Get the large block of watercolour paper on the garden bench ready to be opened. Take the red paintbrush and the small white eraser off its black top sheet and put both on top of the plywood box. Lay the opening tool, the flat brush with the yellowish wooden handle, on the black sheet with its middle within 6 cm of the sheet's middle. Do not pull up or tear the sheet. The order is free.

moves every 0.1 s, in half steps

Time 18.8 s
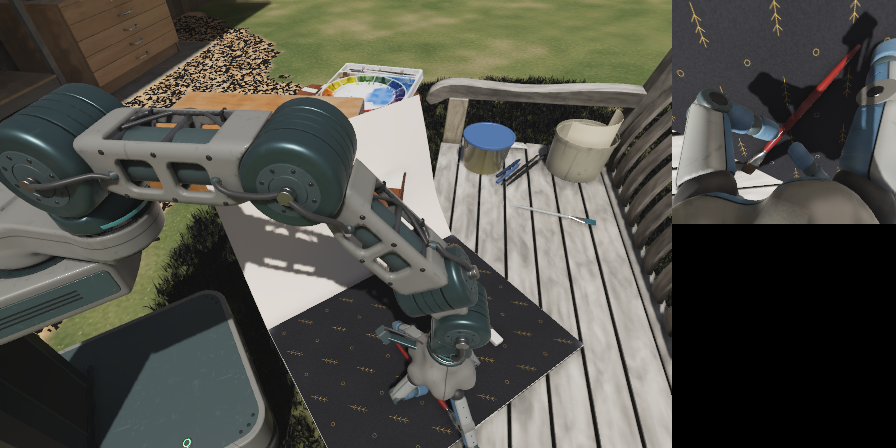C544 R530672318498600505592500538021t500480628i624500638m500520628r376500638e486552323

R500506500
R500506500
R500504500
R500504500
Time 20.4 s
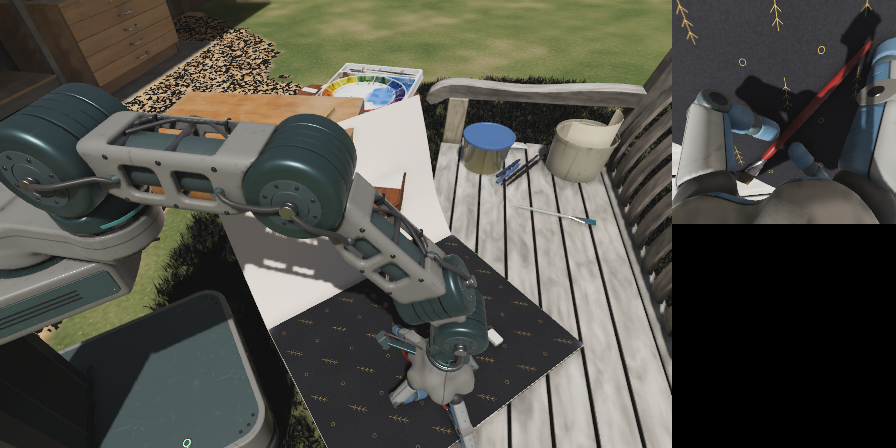C544 R530676318498600505592500539021t500480628i625500637m500520628r376500638e486556323

hold
Rr500500499
Ri499500501
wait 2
Ri499500501r501500500
R500502500
hold
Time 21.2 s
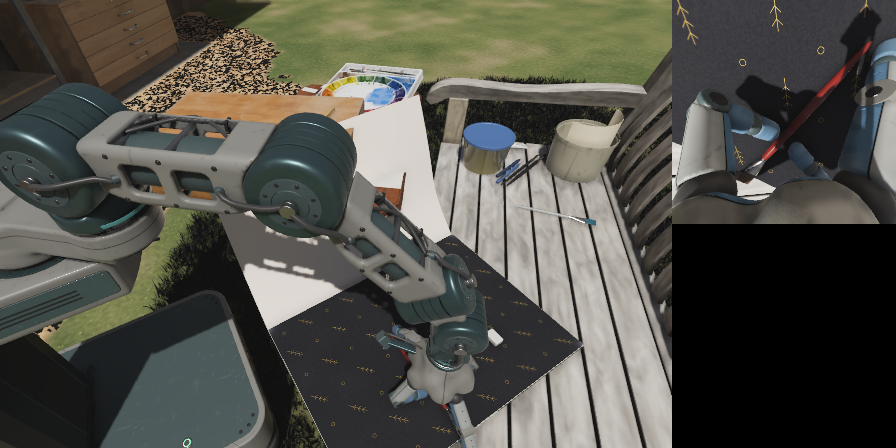C544 R530676318498600505592500538021t500480628i625500637m500520628r376500637e486555323

Rr501500502
R500504500i498500502r502500503
Rr501500502
R500502500r500500501
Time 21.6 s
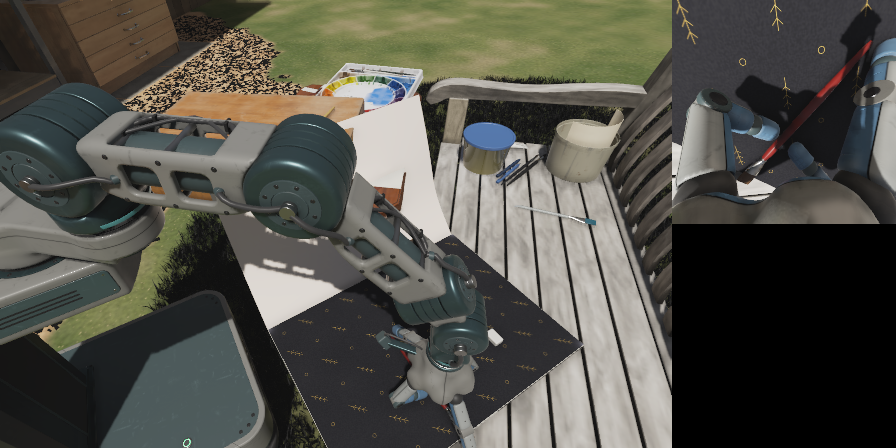C544 R530676318498600505592500539021t500480628i625500637m500520628r376500638e486556323

Rr499500499
hold
Rr499500499
Rr499500499
Ri497500502
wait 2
R500502500t500505500i499500501m500495500r502500502
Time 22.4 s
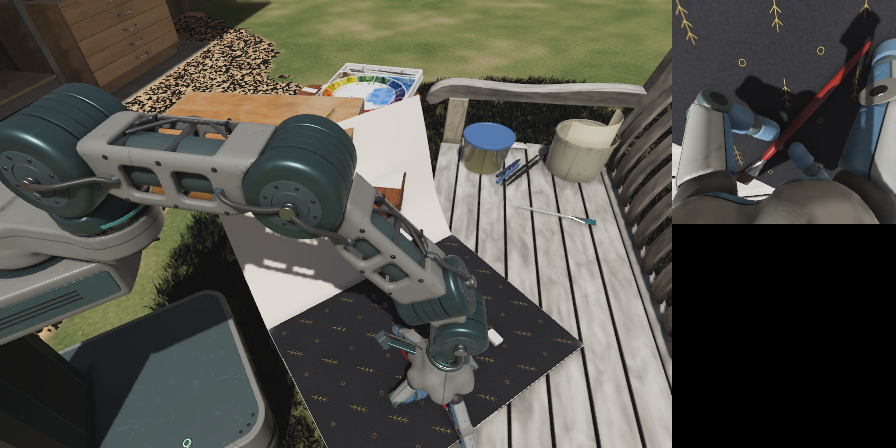C544 R530676318498600505592500539021t500480628i625500637m500520628r374500636e486556323

hold
Rt500505500i499500501m500495500
Rt500505500i499500501m500495500
Rt500505500m500495500r501500501
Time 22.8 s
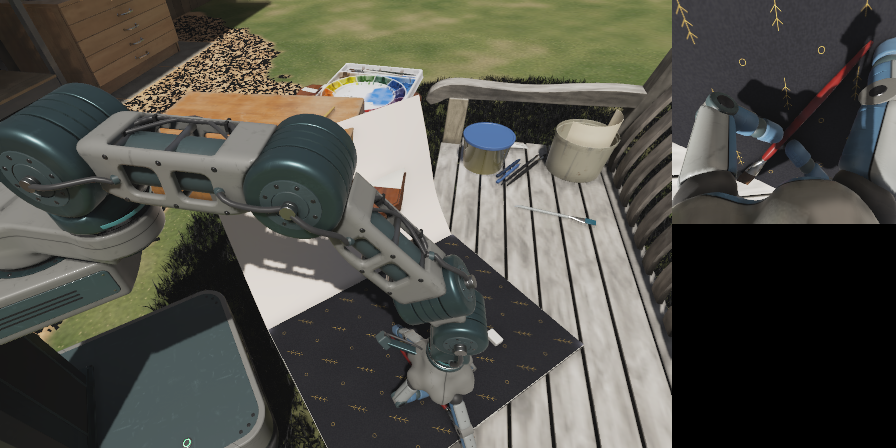C544 R530676318498600505592500539009t500486628i625500637m500515628r375500637e486556323

Rt500505500m500495500
Rm500497500
Rt500502498i498500502m500497498r502500502
Rt500503497i495500504m500495496r505500505
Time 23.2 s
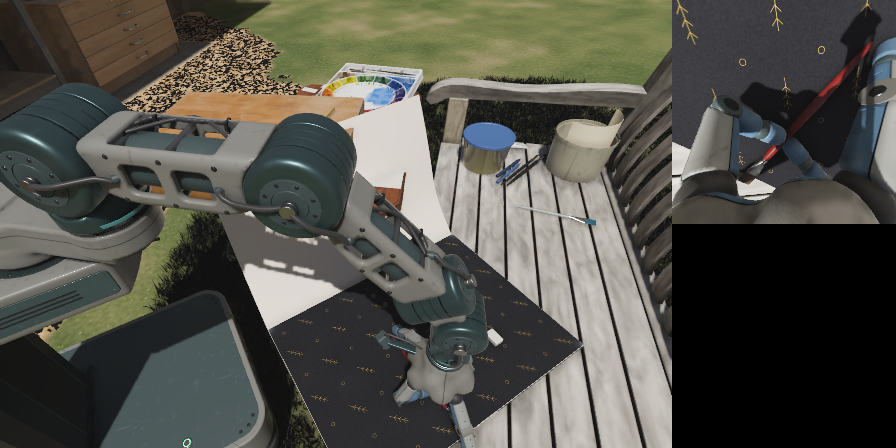C544 R530676318498600505592500538003t500490628i625500637m500512628r375500637e486556323

Ri493500506r507500507
Rm500496497r507500506
Rr508500506
hold
